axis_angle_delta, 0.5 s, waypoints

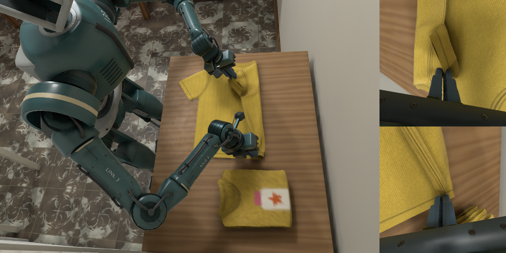R 530 -173 28, 49 0 -87, 87 -1 49, 3. L 457 146 45, 49 0 -87, -87 1 -49, 5. Base. Camera 476 -500 921, -18 43 -89, 98 8 -16

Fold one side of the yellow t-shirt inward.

right position: 0.0 0.0 0.0; gripper: 0.3
left position: 3.3 0.3 3.0; rotation: 0.00 1.00 0.00 2.7; gripper: 0.7
base: 0.0 0.0 0.0
